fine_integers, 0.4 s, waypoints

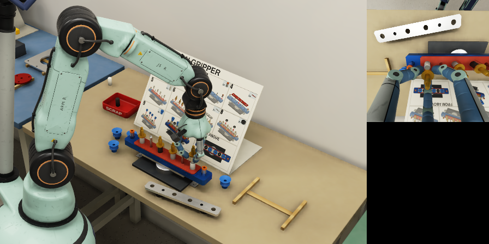R 347 -132 965, 0 1 -100, 24 97 1, 20, tips 0 -18 147, 16 9 146, -16 9 146. Base. Camera -428 -1112 1966, 49 65 -58, 81 -59 2
34668,-13188,96450,-3816,-31127,-100,2042,0,-1846,14659,1562,873,14649,-1582,914,14608,0,0,0

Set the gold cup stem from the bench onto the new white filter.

34660,-13329,95386,-3818,-31130,-102,535,0,-1149,14360,829,287,14326,-919,563,14317,8,-4,-1
